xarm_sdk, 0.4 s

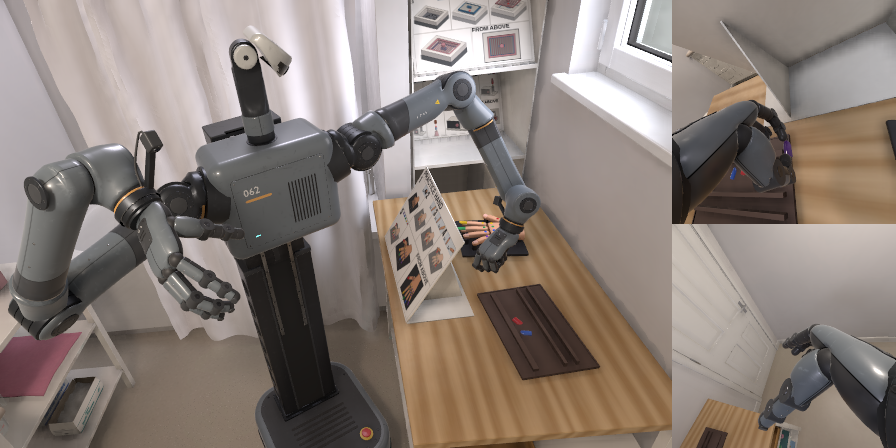R 449 -187 576, 23 77 -59, 88 -43 -22, 96, tips 17 -13 122, 29 106 123, 6 107 125, -18 107 121. L 242 537 77, -1 18 -98, -2 98 18, 10, tips 17 -27 108, 25 -63 110, 6 -44 67, -13 -41 59. Base. Camera 965 -244 953, -76 33 -56, 46 88 -11
right.set_servo_cartesian([448.9, -186.8, 575.6, -159.9, -50.9, 48.0])
right.set_gripper_position(850)
right.move_thumb(16.8, -12.6, 122.0)
right.move_index(29.1, 106.0, 123.5)
right.move_middle(5.6, 106.9, 124.6)
right.move_ring(-18.0, 106.8, 121.1)
left.set_servo_cartesian([241.9, 536.9, 77.2, 169.8, -0.4, -179.0])
left.set_gripper_position(87)
left.move_thumb(17.1, -27.2, 107.8)
left.move_index(25.4, -63.0, 109.6)
left.move_middle(5.6, -43.9, 66.8)
left.move_ring(-13.4, -41.5, 59.1)
base.move(0.0, 0.0, 0.0)

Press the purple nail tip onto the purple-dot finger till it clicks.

right.set_servo_cartesian([449.2, -187.0, 575.5, -159.9, -50.9, 48.0])
left.set_servo_cartesian([147.8, 577.5, 76.7, 166.0, -0.5, -176.7])
left.set_gripper_position(0)
left.move_thumb(18.3, -29.9, 106.6)
left.move_index(25.4, -57.8, 107.2)
left.move_middle(5.6, -43.9, 65.8)
left.move_ring(-13.3, -42.0, 59.1)
